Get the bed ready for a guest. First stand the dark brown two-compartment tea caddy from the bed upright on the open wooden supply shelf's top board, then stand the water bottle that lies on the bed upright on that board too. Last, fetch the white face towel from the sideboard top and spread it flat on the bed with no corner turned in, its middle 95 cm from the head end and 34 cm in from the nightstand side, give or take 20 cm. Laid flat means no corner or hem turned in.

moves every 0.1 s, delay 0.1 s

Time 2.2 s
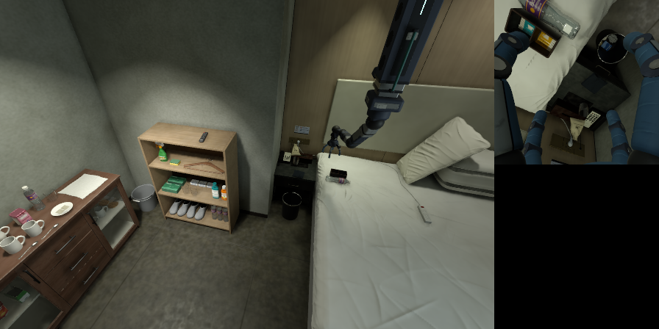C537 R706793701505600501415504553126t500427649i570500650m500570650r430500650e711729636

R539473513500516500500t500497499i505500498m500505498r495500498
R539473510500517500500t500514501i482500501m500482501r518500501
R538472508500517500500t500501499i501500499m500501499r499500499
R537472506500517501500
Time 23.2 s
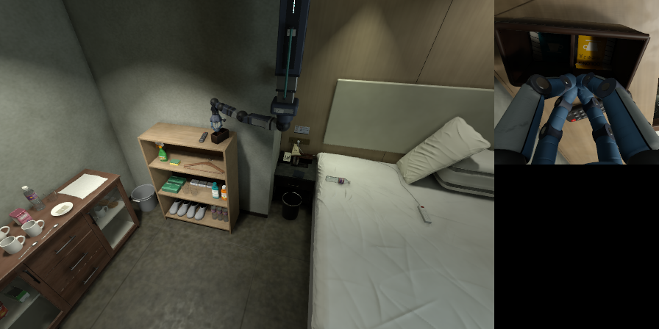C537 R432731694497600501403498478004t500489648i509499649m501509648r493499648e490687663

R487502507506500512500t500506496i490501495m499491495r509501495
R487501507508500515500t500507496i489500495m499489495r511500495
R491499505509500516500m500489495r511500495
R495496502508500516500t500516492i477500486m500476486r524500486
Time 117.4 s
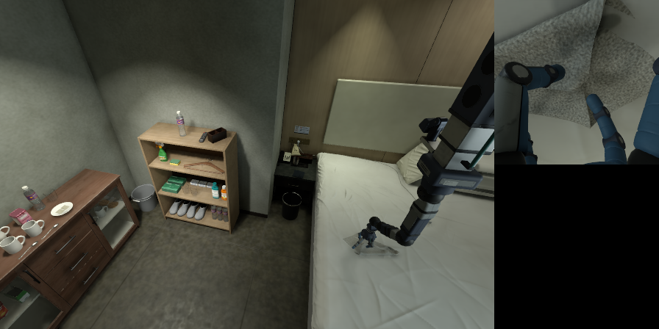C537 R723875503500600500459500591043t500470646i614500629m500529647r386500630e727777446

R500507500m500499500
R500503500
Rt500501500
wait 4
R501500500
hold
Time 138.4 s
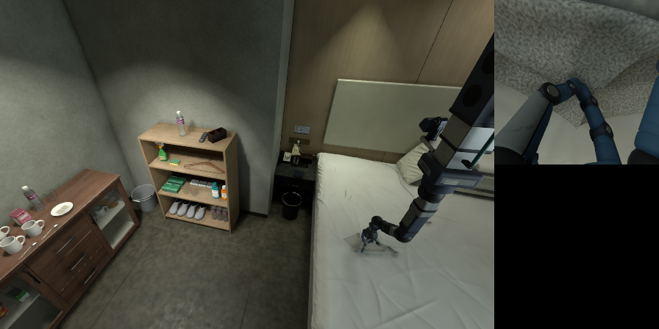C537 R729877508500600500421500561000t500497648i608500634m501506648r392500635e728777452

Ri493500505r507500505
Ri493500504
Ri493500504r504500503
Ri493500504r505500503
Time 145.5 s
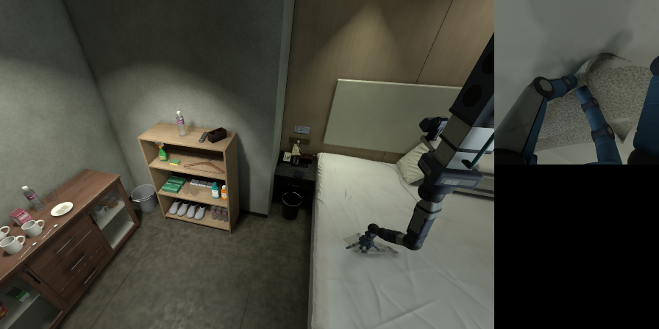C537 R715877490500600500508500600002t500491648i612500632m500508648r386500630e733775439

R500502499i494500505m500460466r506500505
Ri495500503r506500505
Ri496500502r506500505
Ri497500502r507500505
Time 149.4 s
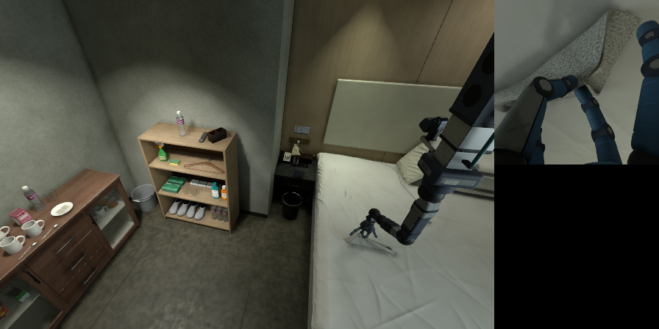C537 R721858511500600500512500599000t500491647i590500645m500507647r404500643e729777448

R510479515499509499500
R511483519500511499500
R511488522500512500500
R513493523500513500500
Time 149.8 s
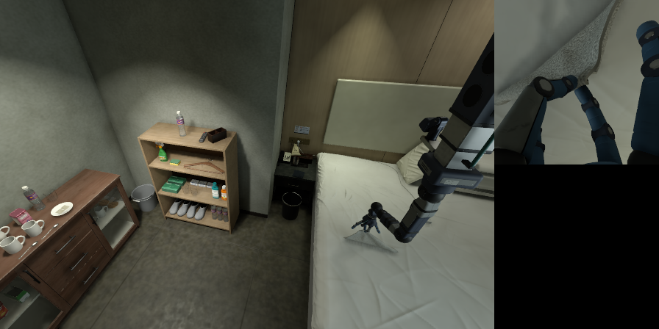C537 R726850519500600500528500596000t500491647i590500645m500507647r404500643e728777453

R513495522500512500500
R511495517500510500500
R506497510
hold
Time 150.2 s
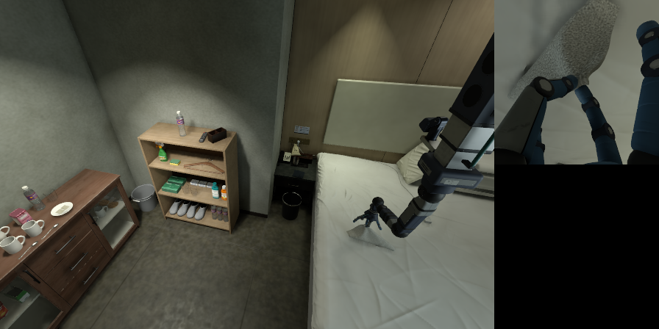C537 R730848527500600500541500591000t500491647i590500645m501507647r404500643e728776461

hold
hold
hold
R500501500500501500500
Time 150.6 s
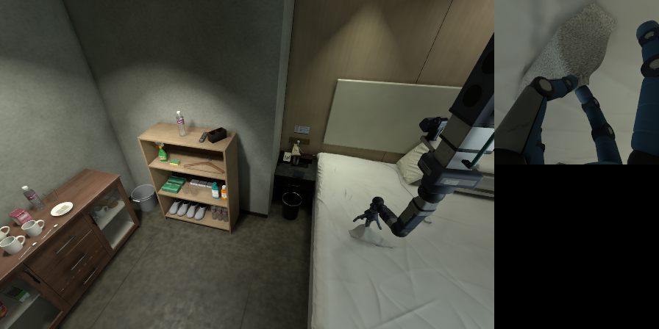C537 R730848527500600500541500591000t500491647i590500645m501507647r404500643e728776461

hold
R500500500
hold
hold
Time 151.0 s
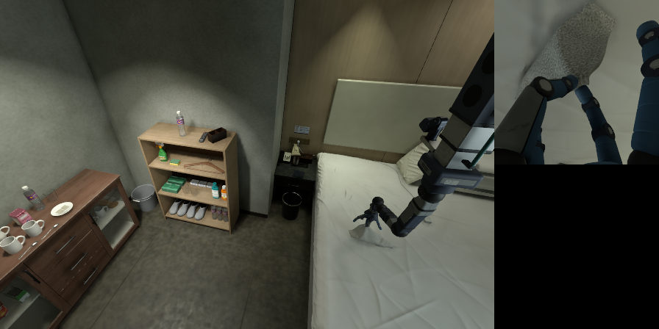C537 R730849527500600500541500591000t500491647i590500645m501507647r404500643e728776461

hold
hold
hold
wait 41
R498507497500496500500
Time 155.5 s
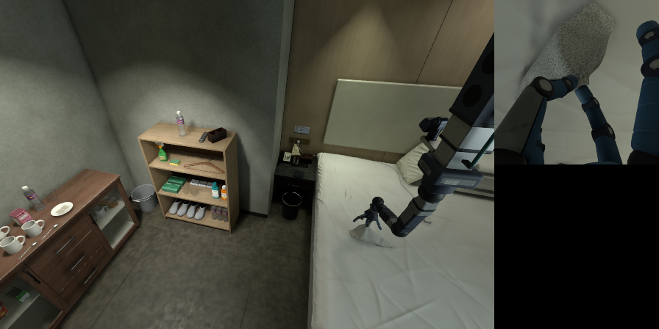C537 R730849527500600500541500591000t500491647i590500645m501507647r404500643e728776461

R496514493500492500500
R495519489500491500500
R494520488500490500500
R492520487500489500500
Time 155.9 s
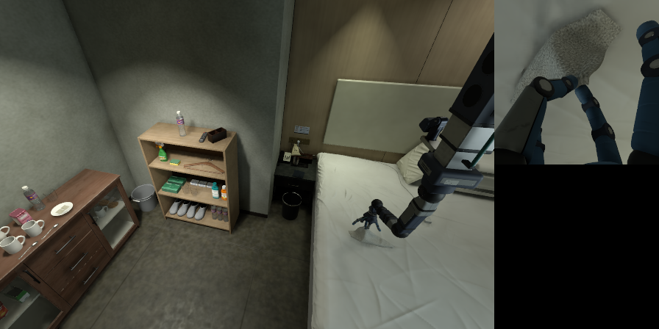C537 R729855523500600499531500595000t500491647i590500645m501507647r404500643e728776458

R492520486500489501500
R492519486500489501500
R492518486501489500500
R491517484501487500500
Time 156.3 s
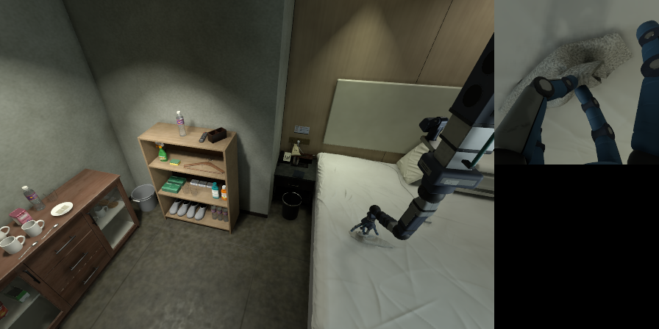C537 R725864517500600499514501599000t500491647i590500645m500507647r404500643e728777455

R491517483500486500500
R491515486500487500500
R493512488500489500500
R496506492
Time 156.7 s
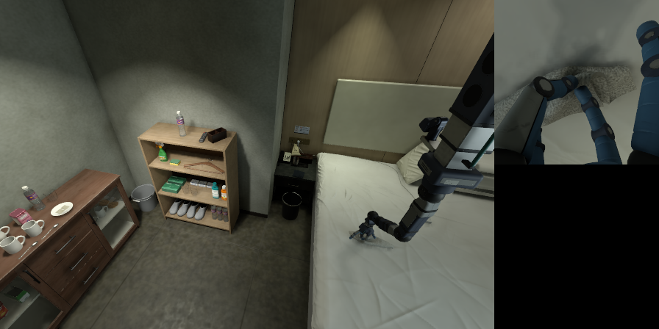C537 R721871511500600500494500600000t500491647i590500645m500507647r404500643e728777452

hold
R500500501
hold
hold
hold
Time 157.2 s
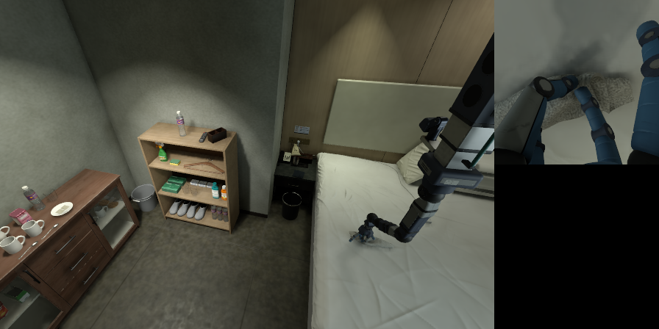C537 R720872509500600500491500600000t500491647i590500645m500507647r404500643e729777452

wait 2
R500500500500499500500t500525482i502500499m500465471r494500496
Rt500508492i512500494m500485487r493500495
Rt500488498i518500489m500511497r487500491
Rt500481500i518500488m500521500
Rt500479501i515500489m500523501
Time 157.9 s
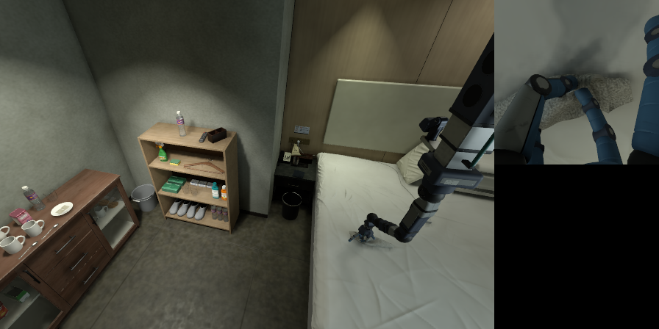C537 R720872509500600500491500600008t500486645i602500638m500510644r397500639e729777452

Rt500488501m500516502
Rt500497500i505500496m500506500r496500496
Rm500501500r496500496
Rm500499500
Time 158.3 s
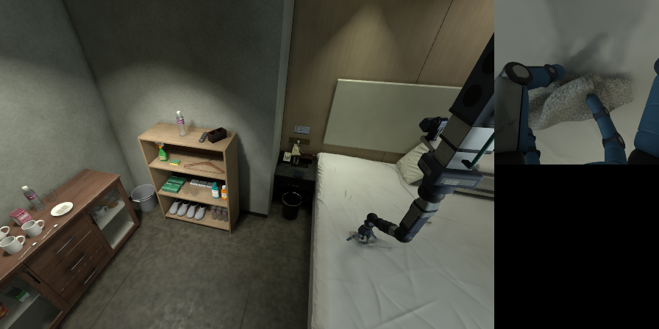C537 R720872509500600500490500600042t500471646i614500630m500529646r391500634e729777452

R500499500r494500495
R500496500r494500495
R500491500
R500484501
R500477501
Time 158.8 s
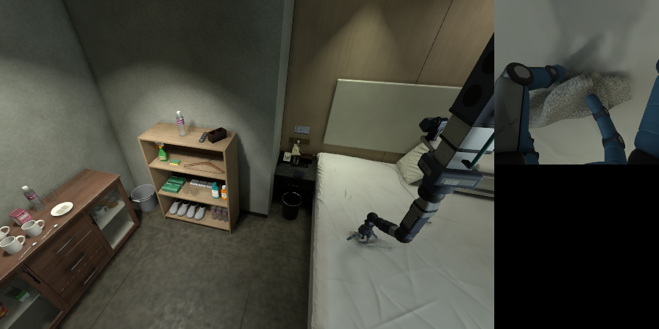C537 R720869510500600500490500600041t500471646i614500629m500528646r386500630e729777450

R503471500500496500500
R507465499500490500500
R511464498500486500500
R513469497499484500500
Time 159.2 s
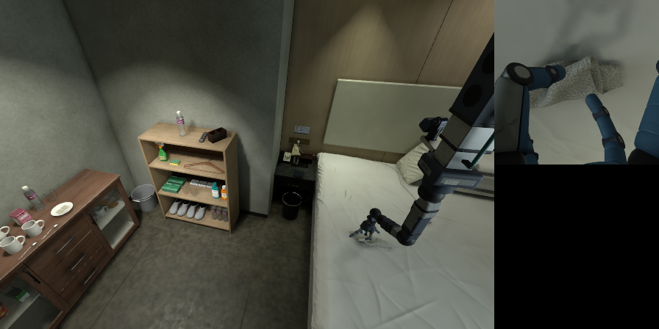C537 R722855510500600500481500598041t500471646i614500629m500528646r385500629e729776444

R513474496499483500500
R513476496500483500500
R511479495500485500500
R508484496500489500500
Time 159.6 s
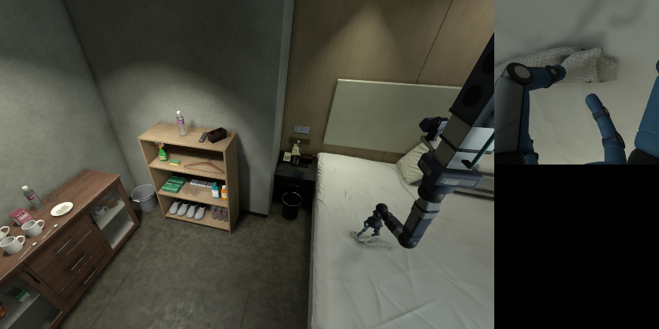C537 R728843508500600500457500590041t500471646i614500629m500528646r385500629e729776440

R504491498500494500500
R502497499
hold
R500500500
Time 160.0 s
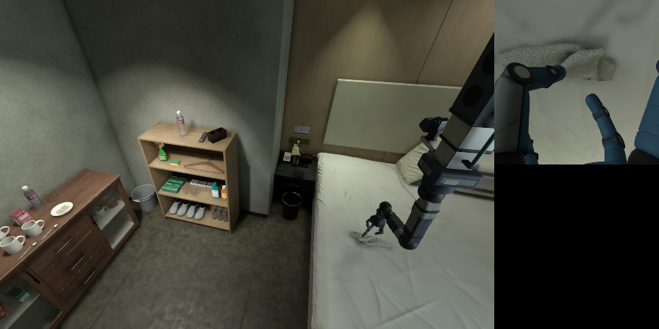C537 R730840507500600500450500586041t500471646i614500629m500528646r385500629e728776440

hold
R499503503499497500500t500496500m500504500
R499509507499493500500
R498515513500489500500t500497500
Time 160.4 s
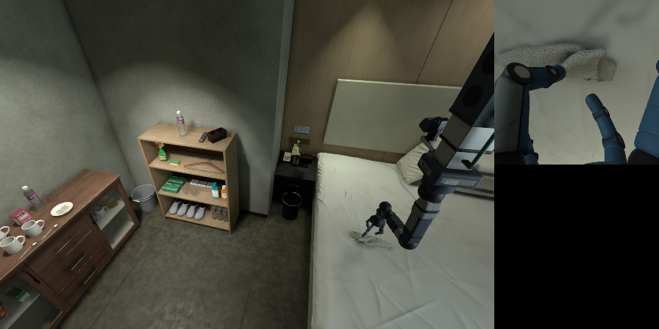C537 R729841508500600499447500585045t500469646i614500629m500530646r385500629e728776442

R496521516501485500500
R495523518501483500500
R495523518500483500500
R495522517500483500500
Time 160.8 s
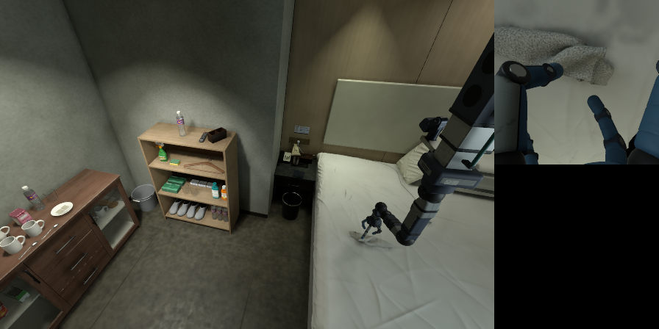C537 R728850515500600500429500571049t500468646i614500629m500532646r385500629e728777450

R495522515501483500500
R495523514501483500500
R495526514500484500500
R496527511500488500500
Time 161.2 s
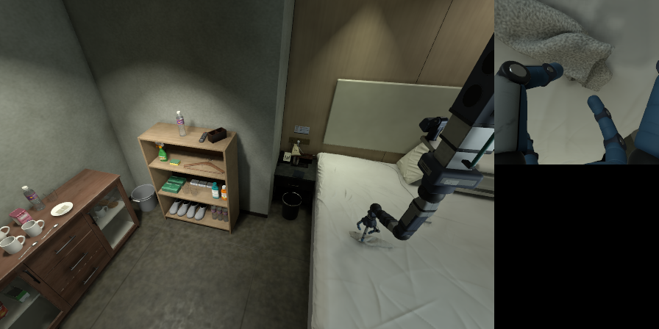C537 R726861521500600500413500550049t500468646i614500629m500532646r385500629e728776460

R497526505500493500500
R499522500
R500515500
R500510500
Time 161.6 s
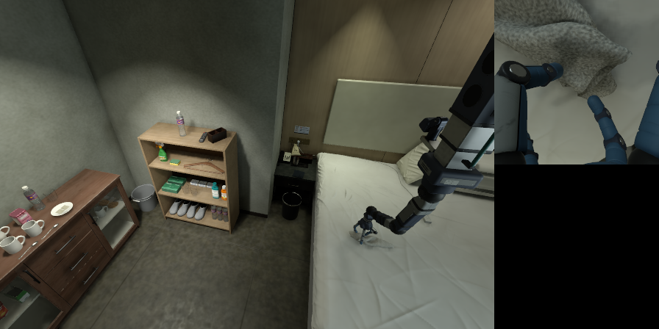C537 R725871523500600499409501542049t500468646i614500629m500532646r385500629e728776466

R500509499
R500507499
hold
hold
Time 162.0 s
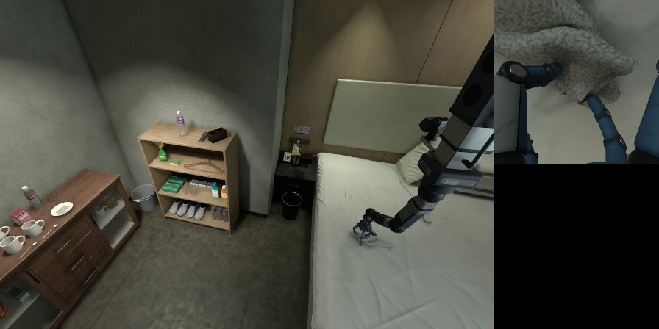C537 R725875523500600499409501542049t500468646i614500629m500532646r385500629e728775468

hold
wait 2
R500501500
hold
hold
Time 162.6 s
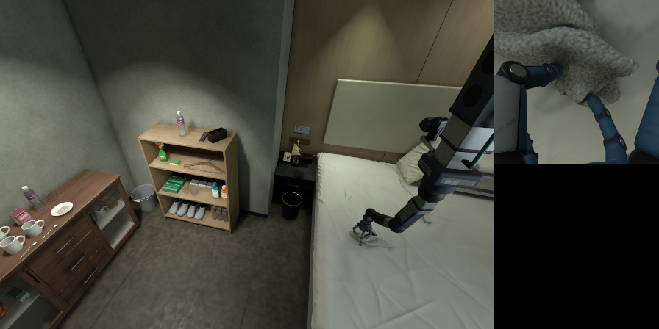C537 R725875523500600499409500542049t500468646i614500629m500532646r385500629e728775468

R500501500
hold
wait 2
R500501500t500503500m500497500
R500502500t500505500m500496500
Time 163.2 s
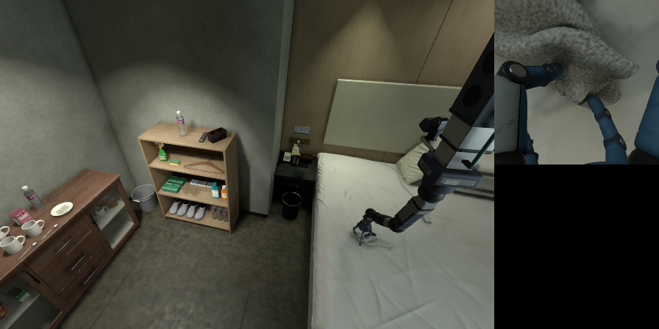C537 R725875523500600499409500542049t500468646i614500629m500532646r385500629e728775468

hold
Rt500505500m500496500
Rt500505500m500496500
Rt500505500m500496500
